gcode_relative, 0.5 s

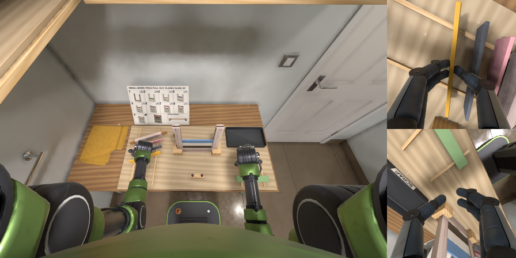R 380 -261 188, 0 0 -100, -86 51 0, 20, tips 0 -19 145, 12 18 147, -12 18 146. L 450 319 63, -14 17 -97, 94 34 -8, 4, tips 0 11 145, 12 -10 146, -12 -10 146. Base. Head 0 60. Camera 99 0 1042, 49 0 -87, 0 -100 0

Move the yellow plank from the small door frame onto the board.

T1 G91 G1 X0.0 Y0.0 Z0.0 A0.0 B0.0 C0.0 S20.0
T2 G91 G1 X1.1 Y-0.3 Z-3.0 A0.0 B0.0 C0.0 S0.0
